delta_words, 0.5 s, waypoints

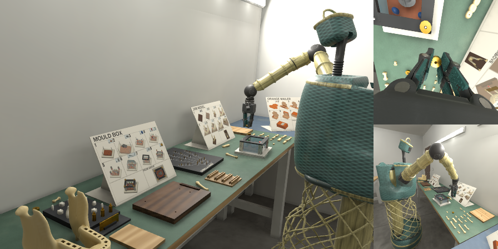R 444 483 2185, 0 100 1, -83 0 56, 20. Base. Camera 1487, 1 22 97, 100 -4 0

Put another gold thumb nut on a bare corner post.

R right 21 near 127 tipnear 1 ccw 35 close 20 B500500500
